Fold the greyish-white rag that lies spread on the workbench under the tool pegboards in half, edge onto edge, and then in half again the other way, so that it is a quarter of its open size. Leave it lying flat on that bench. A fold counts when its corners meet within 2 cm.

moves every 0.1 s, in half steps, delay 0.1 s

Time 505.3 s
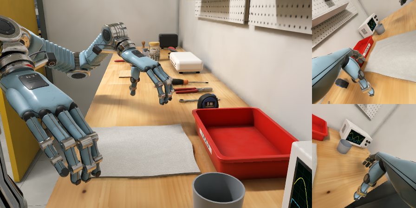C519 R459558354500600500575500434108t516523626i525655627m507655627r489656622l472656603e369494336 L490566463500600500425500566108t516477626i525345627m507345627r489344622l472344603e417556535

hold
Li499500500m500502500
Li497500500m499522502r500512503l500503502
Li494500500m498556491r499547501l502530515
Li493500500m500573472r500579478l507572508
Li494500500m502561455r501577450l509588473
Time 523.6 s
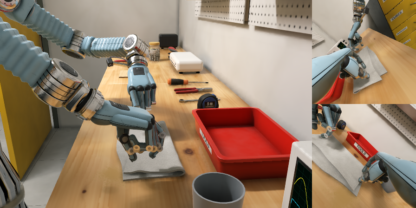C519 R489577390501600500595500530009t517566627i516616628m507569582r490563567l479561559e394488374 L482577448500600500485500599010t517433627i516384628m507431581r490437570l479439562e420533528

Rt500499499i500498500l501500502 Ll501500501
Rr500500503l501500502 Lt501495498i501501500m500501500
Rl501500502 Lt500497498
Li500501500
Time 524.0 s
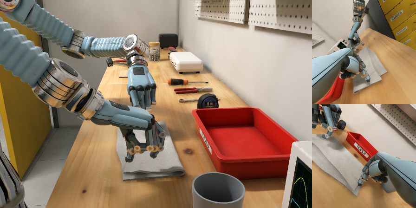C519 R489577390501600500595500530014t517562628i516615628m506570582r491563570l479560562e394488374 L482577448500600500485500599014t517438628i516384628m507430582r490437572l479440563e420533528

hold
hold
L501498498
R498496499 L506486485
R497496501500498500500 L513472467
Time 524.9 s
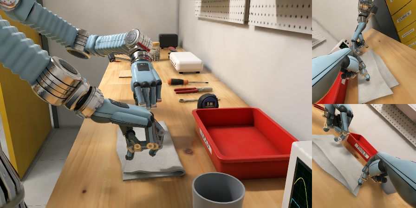C519 R488576390501600498594500535013t517563627i516615628m506570582r491563572l480560563e394486373 L488571435496600499480500598013t517437627i516385628m507430582r490437572l479440563e430533518

R495488502496488499500 L535498417494478510500
R494490504496488499500 L533500416496478511500
R494490504494488498500 L533500416496478511500
R495490502494488498500 L533500416494478510500
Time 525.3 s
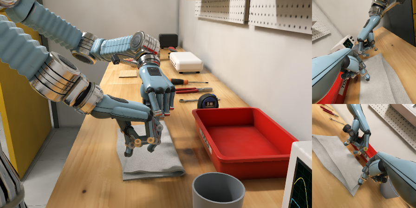C519 R487574391503600495590500543013t517563627i516615628m506570582r491563572l480560563e394484372 L495571416487599494465501593013t517437627i516385628m507430582r490437572l479440563e438535504

R496490500496488499500 L532500425494480509500
R496492500498490499500 L528500436495482507500
R497494503498492499500 L522502446497486507500
R497494501498494499500 L517500457498488506500
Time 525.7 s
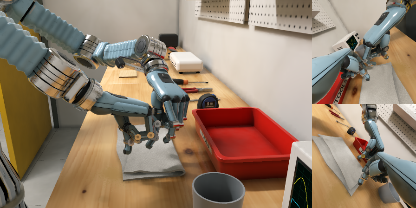C519 R487572391504600493587500550013t517563627i516615628m506570582r491563572l480560563e394483372 L501571400481597489452500588013t517437627i516385628m507430582r490437572l479440563e442536490

R497496501498496499500 L508500475
L501500492
hold
hold
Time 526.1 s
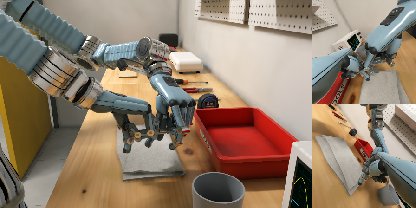C519 R486572391505600491585500552013t517563627i516615628m506570582r491563572l480560563e394483372 L503572396479597488448500586013t517437627i516385628m507430582r490437572l479440563e443536487

R502520501t499498500i500503500 L500520500t499501500i500499500
R503540499 L503542499
R503554499 L503556499
R503554499 L503554499498498499500
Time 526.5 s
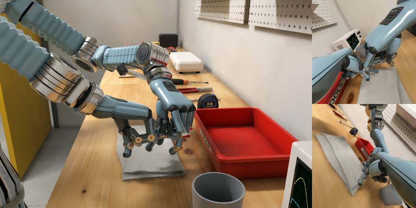C519 R487577391505600492585500552016t517561628i516617628m506570582r491563572l480560563e394490374 L503577396479597488449500586014t517438627i516385628m507430582r490437572l479440563e441538485

R501542503 L500542500
R500524500 L498524499
R500510500 L498510499
Lt499500500
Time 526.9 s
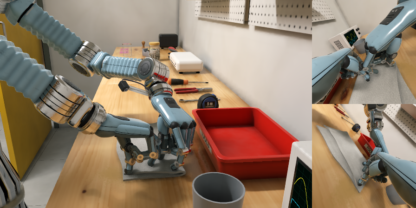C519 R487585391505600492585500552016t517560628i516617628m506570582r491563572l480560563e394497376 L503585396480597487448501585014t517438627i516384628m507430582r490437572l479440563e440540484

Li500499500
hold
Rt499500499 Li501499500
Ri500502499 L498504499
L498506499t498500500
L496508499
hold
Ri500501501 Li499499500
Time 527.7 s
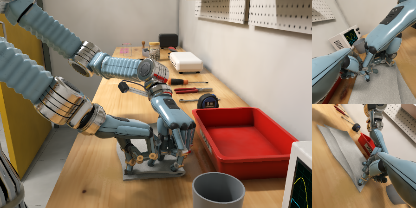C519 R487585391505600491585500552016t517561627i516618627m506570582r491563572l480560563e394497376 L503585396480597486448501585015t516438627i516384627m507431582r490437572l479440563e440540484

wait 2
Rt500505499i500495500 Lt500496499i500505500
hold
Ri500495500 Lt500495499i500505500
Rt499505501i500495500 Lt499495500i500505500
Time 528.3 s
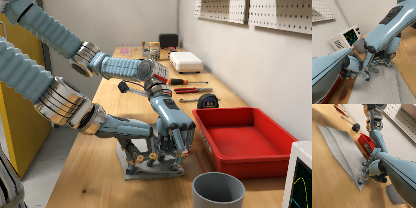C519 R487585391505600492585500552010t517566627i516614627m506570582r491563572l480560563e394497376 L503586395480597486448501585010t517435627i516388627m507430581r490437572l479440563e440540484

R497502501t499505500i500495500 L497508501t499495501i500505500
Rt499505501i500495500 Lt499495501
Rt499506499i500495500 Lt499493499i500505500
R500504500i500495500 Li500505501
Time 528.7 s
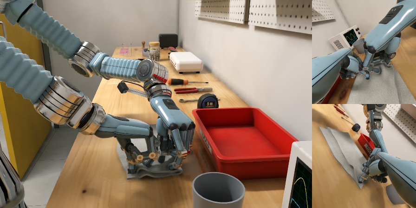C519 R487585391505600492585500552003t517570627i516610627m506569582r491563572l480560563e394497376 L503586395480597486448501585003t517431628i516391627m507431582r490437572l479440563e439540484

R500506500i500495500
Ri500495500 L500508500i501505500
hold
Ri501495500 L499510502i501505500
Rt499497501i500499500 Lt499496501i500503500r500500499
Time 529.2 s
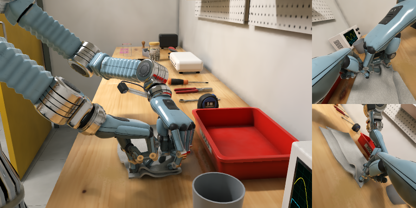C519 R487585391505600492585500552000t517573627i516608627m506569582r491563572l480560563e394498376 L503586395480597486448501585000t517429627i517395627m507431582r490437572l479440563e439540484

Rt500505499i502490498m501500497r500500498l500500498 Lt499490499i501512498m500501496r500500497l501500497
R498506499t500513497i503481495m501499496r500499496l501500496 Lt500483495i503521494r500501496l501500496
Rt500521491i505471491m501499496 Lt500478490i505528491m501501496r500500496
Rt500518491i504475493m501499496r500500496l501500496 Lt500479490m501501496r500500496l501500496
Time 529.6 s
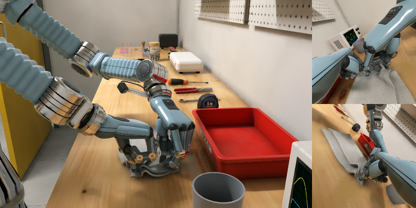C519 R488585391505599492585500552000t519580626i517601625m507568581r491562568l480560559e394498377 L503586395480597487448501585000t519422626i518403625m506433581r491437568l479440559e439540484

Rr500500496l501500497 Lm501501496r500500496
Rm501499496r500500496l501500497 Lm501501496r500500496l501500497
Rr499500496l500500497 Lr500500496l501500497
Rm501499496r499500496l500500497 Lr499500496l500500497
